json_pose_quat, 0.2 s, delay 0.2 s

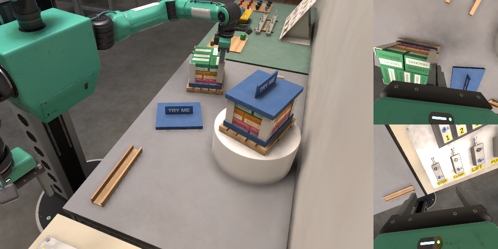R 503 -396 294, 0 0 -100, -4 -100 0, 103. L 481 542 193, -10 7 -99, 39 -92 -11, 2. Base. Camera 935 -477 778, -40 64 -66, 85 53 0
{"right": {"position": [0.503, -0.396, 0.294], "rotation": [0.002, 1.000, -0.022, 0.002], "gripper": 0.103}, "left": {"position": [0.481, 0.542, 0.193], "rotation": [0.047, -0.978, -0.200, 0.041], "gripper": 0.002}, "base": [0.000, 0.000, 0.000]}

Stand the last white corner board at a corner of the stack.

{"left": {"position": [0.478, 0.546, 0.187], "rotation": [0.038, -0.977, -0.204, 0.051], "gripper": 0.000}}
